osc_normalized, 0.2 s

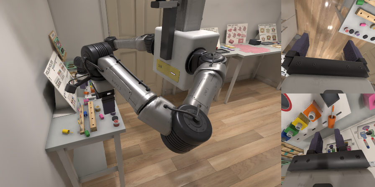R 506 -390 83, 9 -5 -99, 53 85 0, 34. L 494 165 285, 0 0 -100, 0 -100 0, 94. Base. Camera 589 615 601, -40 -74 -53, -88 47 0

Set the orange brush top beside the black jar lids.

[0.029, 0.032, -0.056, 0.008, 0.009, -0.268, 0.27, 0.000, 0.000, 0.000, 0.000, 0.000, 0.000, -1.00, 0.000, 0.000, 0.000]
